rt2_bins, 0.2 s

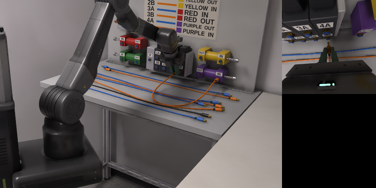R 688 310 63, 42 28 -87, 55 -84 0, 12. Base. Camera -150 -1106 565, 39 85 -36, 91 -41 4

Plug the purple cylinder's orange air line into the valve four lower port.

0 131 130 128 128 128 128 254 128 128 128
